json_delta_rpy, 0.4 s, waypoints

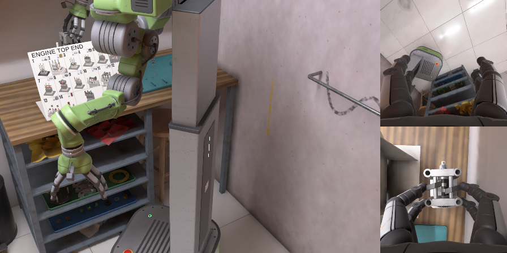R 654 -407 1042, 25 35 -90, 81 -59 0, 60, tips 19 -39 146, 18 38 146, -18 40 147, -18 -41 146. L 96 468 924, 0 0 -100, 93 37 0, 126, tips 18 74 147, 18 -74 147, -18 -74 147, -18 74 147. Base. Camera -506 1272 1782, 26 -80 -54, -95 -32 2

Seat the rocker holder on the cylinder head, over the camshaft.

{"right": {"position": {"x": 0.0, "y": 0.0, "z": -14.0}, "grip": 0.36, "thumb": {"thumb_x": -0.1, "thumb_y": 14.8, "thumb_z": -2.7}, "index": {"index_x": 0.0, "index_y": -22.8, "index_z": -4.8}, "middle": {"middle_x": 0.0, "middle_y": -25.9, "middle_z": -5.0}, "ring": {"ring_x": 0.0, "ring_y": 26.9, "ring_z": -5.7}}, "left": {"position": {"x": -0.3, "y": -0.3, "z": 0.7}, "rotation": {"roll": -0.1, "pitch": 0.0, "yaw": 0.0}}, "base": {"forward": 0.0, "left": -0.1, "turn_left": 0.0}}
